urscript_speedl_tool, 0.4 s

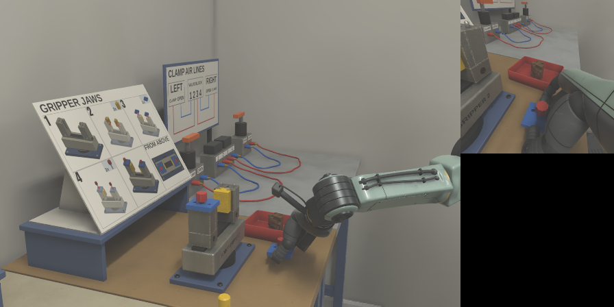R 113 475 961, -47 87 17, 34 0 94, 27, tips 22 24 129, 22 87 130, 8 54 77, -13 50 68. Base. Camera 498, 0 25 97, 100 -1 0

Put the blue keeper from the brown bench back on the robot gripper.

speedl(in_tool([0.113, 0.003, -0.161, 0.00, 0.00, 0.00]), a=5)
rq_move(229)
set_thumb([0.000, 0.000, 0.000])
set_index([0.000, 0.000, 0.000])
set_middle([0.000, 0.000, 0.000])
set_ring([0.000, 0.000, 0.000])
set_base([0.000, 0.000, 0.000])
